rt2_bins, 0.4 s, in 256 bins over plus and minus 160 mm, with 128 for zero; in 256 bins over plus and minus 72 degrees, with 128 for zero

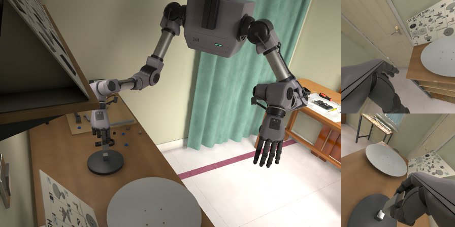R 592 -209 149, 0 0 -100, 61 79 0, 24, tips 14 27 124, 22 65 125, 5 65 125, -12 43 56, -28 40 51. L 461 420 306, 0 0 -100, -98 -20 0, 96, tips 15 12 123, 26 -105 124, 5 -106 125, -16 -106 122, -40 -102 103. Base. Camera 1270 486 857, -76 -42 -50, -52 85 9

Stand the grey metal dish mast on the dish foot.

0 126 124 107 128 128 127 231 129 128 128 128 128 128 128 128 129 128 128 128 128 128 128 128 128 128 128 128 128 0 128 128 128 128 128 128 128 128 128 128 128 128 128 128 128 128 128 128
